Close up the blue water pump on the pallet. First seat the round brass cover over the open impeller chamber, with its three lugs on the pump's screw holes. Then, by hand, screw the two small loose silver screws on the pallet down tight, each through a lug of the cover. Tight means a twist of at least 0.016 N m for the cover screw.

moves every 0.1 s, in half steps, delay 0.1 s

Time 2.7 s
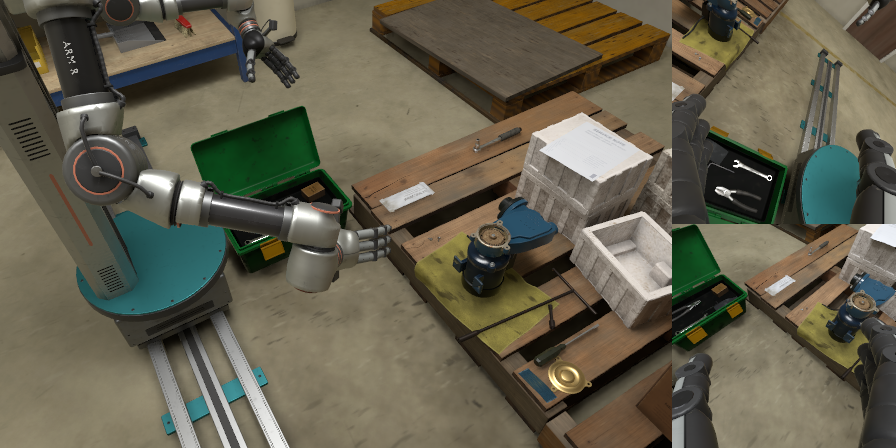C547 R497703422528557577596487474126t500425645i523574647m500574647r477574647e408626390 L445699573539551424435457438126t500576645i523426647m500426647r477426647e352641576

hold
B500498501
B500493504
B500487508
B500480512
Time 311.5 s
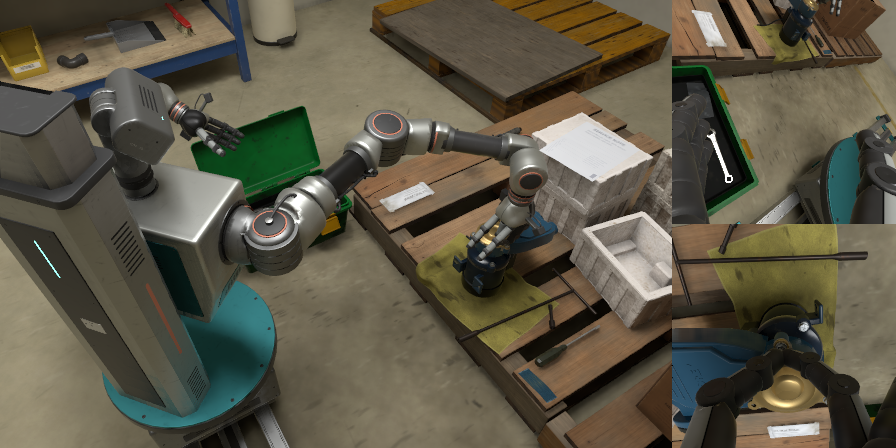C547 R597758464500600500421500438000t500492644i523606626m500504646r477603628e517688483 L412731538580551468492457410126t500576645i523426647m500426647r477426647e322762514

R502498500500382500500
R502496500500382500500e505488497
R502498500500382500500
R502496500500382500500
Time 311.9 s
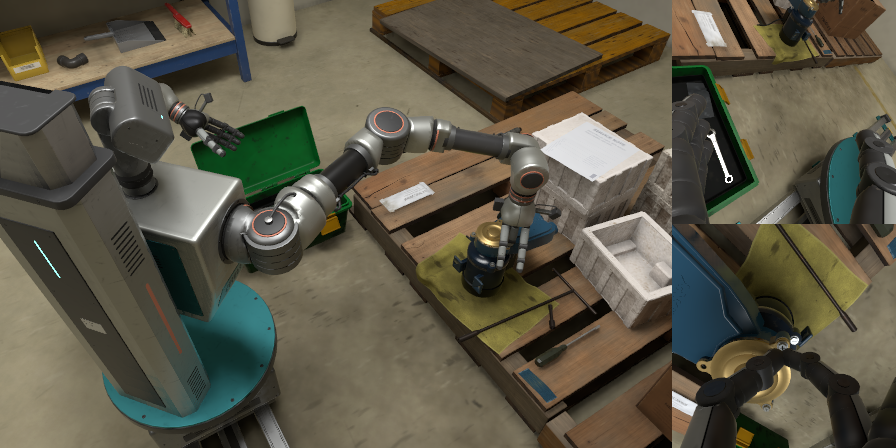C547 R598758464500600500488500401000t500492644i523606626m500504646r477603628e518686482 L412731538580551468492457410126t500576645i523426647m500426647r477426647e322762513

R502498500500382500500e500486498
R502500500500382500500
R500500500502382500500
R500502502500382500500e502492498
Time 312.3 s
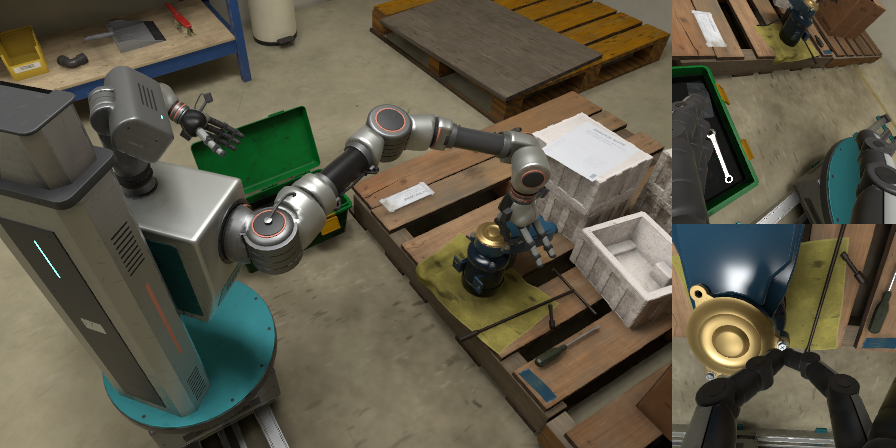C547 R598757464500600500570500429000t500492644i523606626m500504646r477603628e518684482 L412731538580551468492457410126t500576645i523426647m500426647r477426647e322762513

R500500502500382500500
R500500502500382500500
R502500502500384500500e503488496
R500500502500384500500
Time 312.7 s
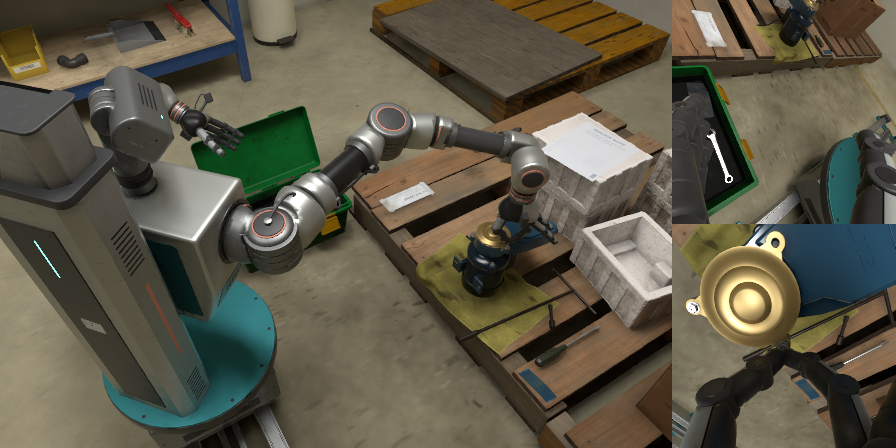C547 R598757465500600500599500510000t500492644i523606626m500504646r477603628e519683482 L412731538580551468492457410126t500576645i523426647m500426647r477426647e322762513

R498500502500382500500e503484496
R500500502500382500500
R500498502500382500500
R498500500500382500500e503486496
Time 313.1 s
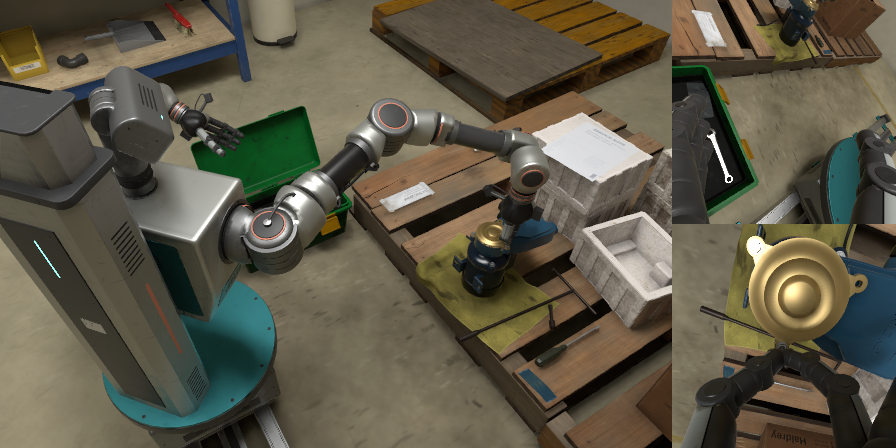C547 R598757465500600500554500584000t500492644i523606626m500504646r477603628e519679481 L412731538580551468492457410126t500576645i523426647m500426647r477426647e322762513

R498502500500382500500
R498500500500382500500e503482494
R498500500498390500500
R498500500500432500500
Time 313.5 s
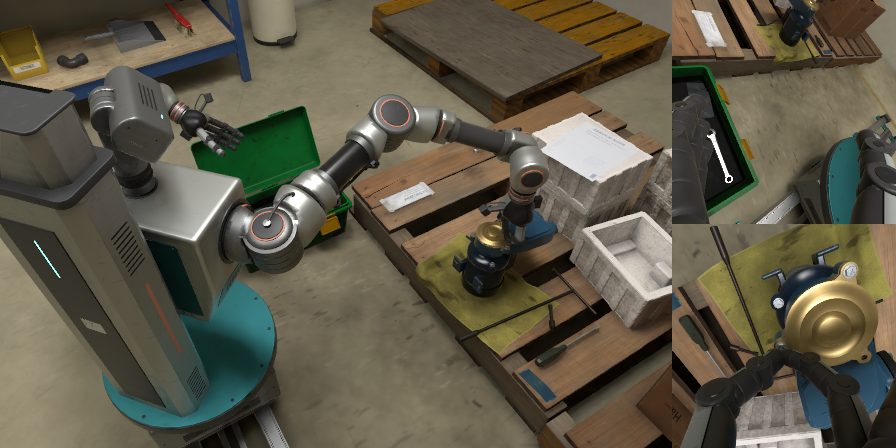C547 R598757465500600500469500595000t500492644i523606626m500504646r477603628e519676480 L412731538580551468492457410126t500576645i523426647m500426647r477426647e322762513

R500500500
hold
hold
R500518500
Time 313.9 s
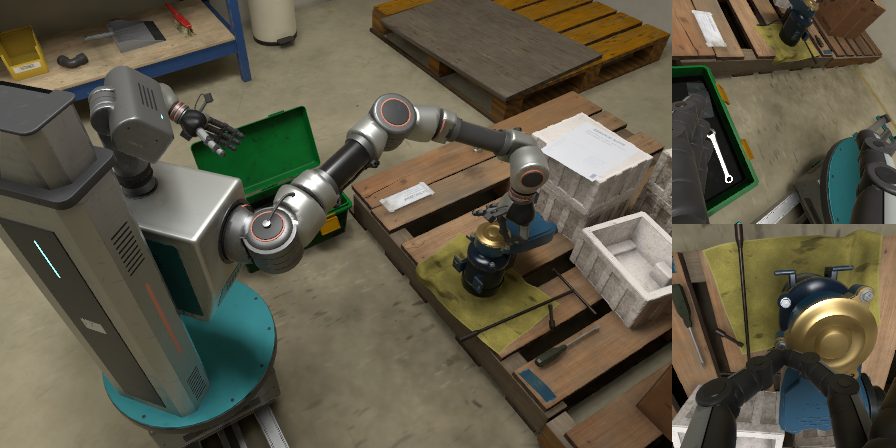C547 R598757465500600500451500587000t500492644i523606626m500504646r477603628e519675480 L412731538580551468492457410126t500576645i523426647m500426647r477426647e322762513

R500534500500508500500
R500526500500550500500e502520502
R500514502500594500500e499518504
R502516500500614502500e502520502
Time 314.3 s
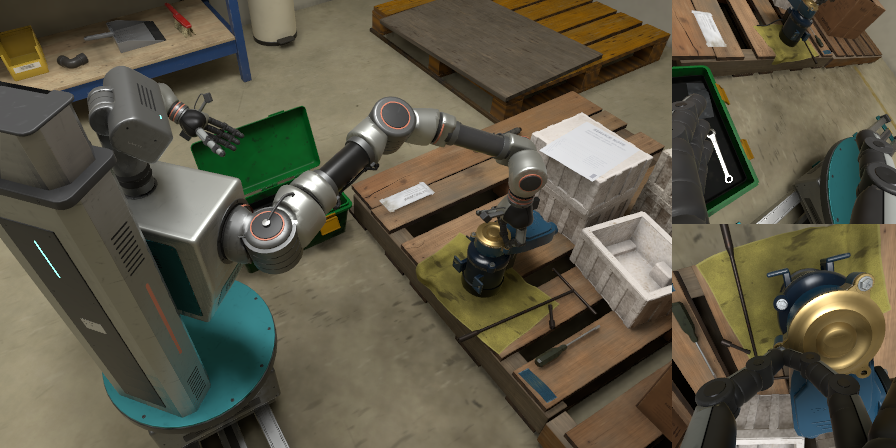C547 R598760465500600500474500597000t500492644i523606626m500504646r477603628e520678480 L412731538580551468492457410126t500576645i523426647m500426647r477426647e322762513

R502516500500620502500e500518502
R500516500500620500500e499518504
R500516498500620500500e499522504
R500516498502620502500e500520502
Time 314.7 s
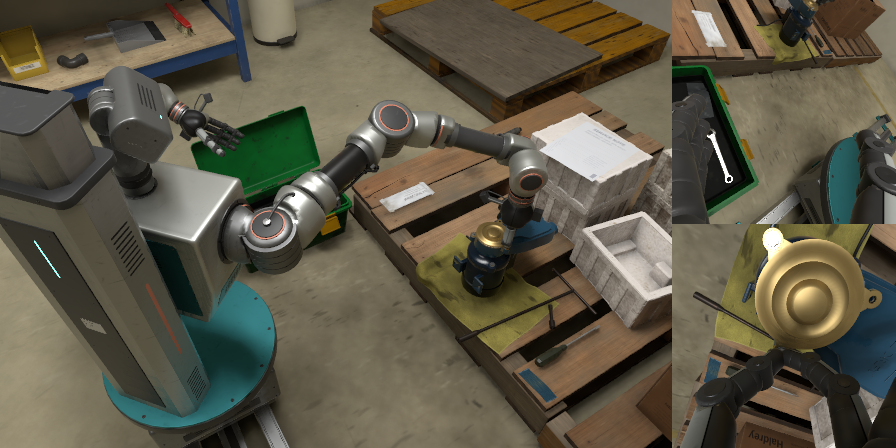C547 R598760465501600500568500574000t500492644i523606626m500504646r477603628e519681481 L412731538580551468492457410126t500576645i523426647m500426647r477426647e322762513

R500516498502620502500e498516502
R498516498500618500500e497514504
R498516500500618500500
R498516500500620502500
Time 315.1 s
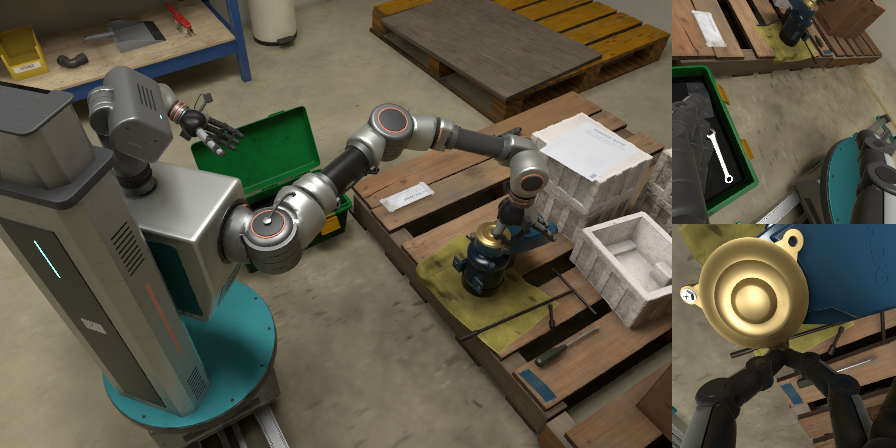C547 R599760465501600500600499505000t500492644i523606626m500504646r477603628e519683481 L412731538580551468492457410126t500576645i523426647m500426647r477426647e322762513

R496516499500620502500e500516502
R496516499500620500500e500510502
R496516499502620500500e500512502
R496516501502618502500e500516502
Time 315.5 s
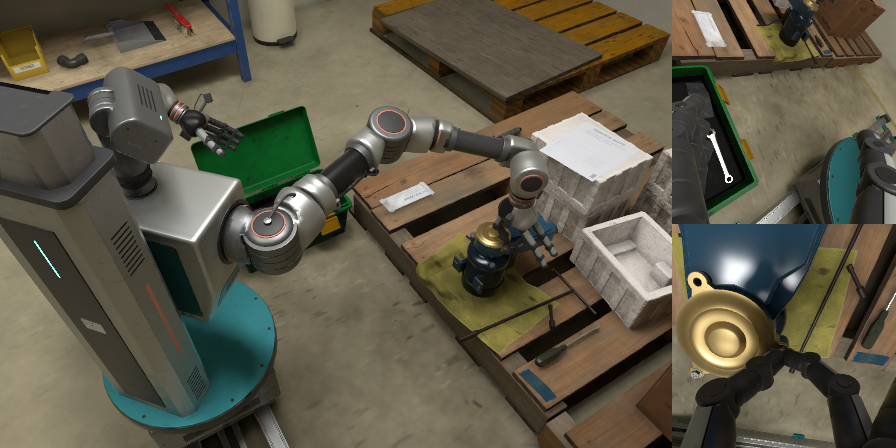C547 R598760464501600500565500424000t500492644i523606626m500504646r477603628e519685482 L412731538580551468492457410126t500576645i523426647m500426647r477426647e322762513

R496516501500618502500e497518504
R495516503500620502500e493514505
R495516503500620500500e497514504
R497516504500618500500e500512502
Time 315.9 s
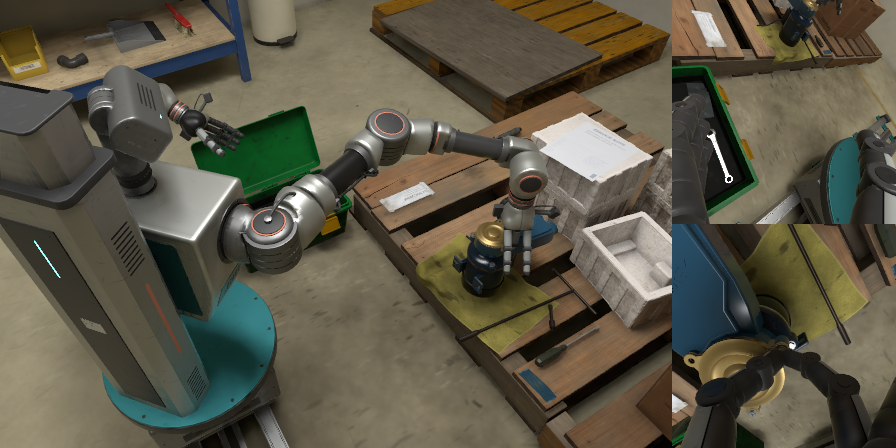C547 R598760464500600500482500402000t500492644i523606626m500504646r477603628e518687482 L412731538580551468492457410126t500576645i523426647m500426647r477426647e322761513

R497514504500618502500e498510502
R497514504502620502500e495514503
R497514504500612502500e498512502
R499502504500570502500
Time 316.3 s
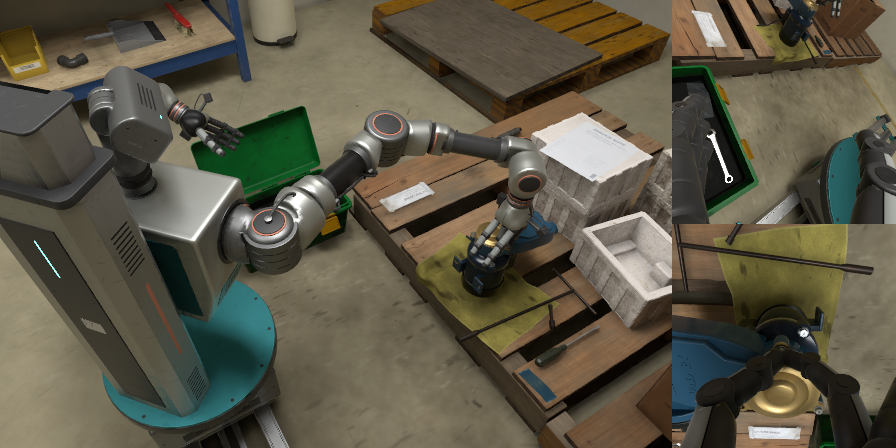C547 R597760464500600500408500461000t500492644i523606626m500504646r477603628e517689483 L412731538580551468492457410126t500576645i523426647m500426647r477426647e321761513

R500490502500516500500
R502488500500454500500
R502490498500406500500
R500496498500386500500e502490498
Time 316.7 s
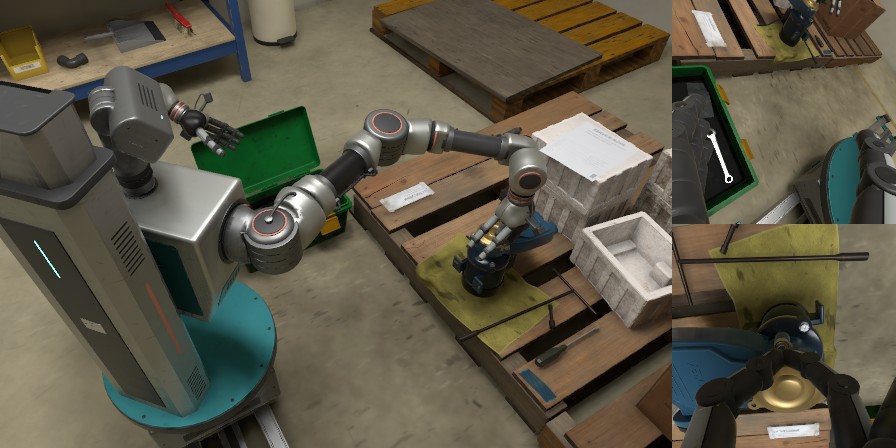C547 R598758464500600500421500438000t500492644i523606626m500504646r477603628e517688483 L412731538580551468492457410126t500576645i523426647m500426647r477426647e322762513

R500496498500384500500
R502496500500382500500e507486495
R502498500500382500500
R502498500500382500500
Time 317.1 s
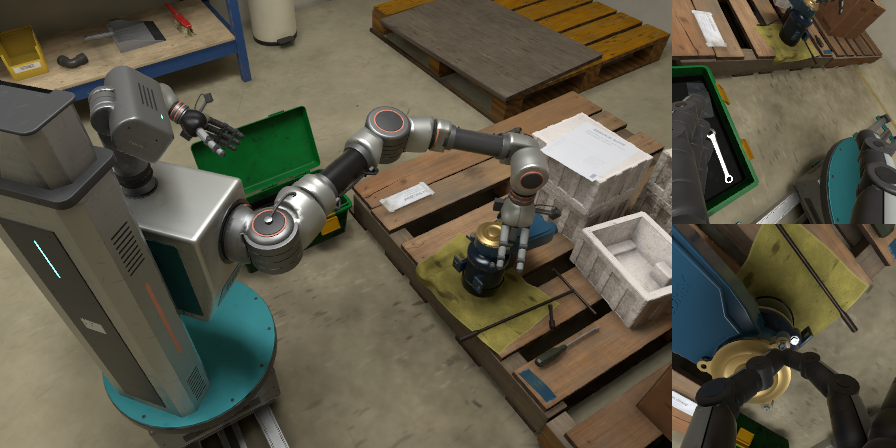C547 R598758464500600500488500401000t500492644i523606626m500504646r477603628e518685482 L412731538580551468492457410126t500576645i523426647m500426647r477426647e322762513

R502498500500382500500e500490498
R502500500500382500500
R500500500500382500500e500488498
R500502502500382500500
